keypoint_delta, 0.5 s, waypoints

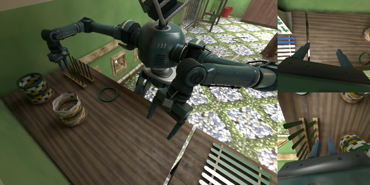R -471 534 703, 0 100 0, -41 0 -91, 24. L 80 413 227, -30 92 -25, -64 0 77, 90. Base. Camera 732, 1 74 68, 100 -2 0

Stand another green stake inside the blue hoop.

R459507592508499499489499500 L500500500 B500500500
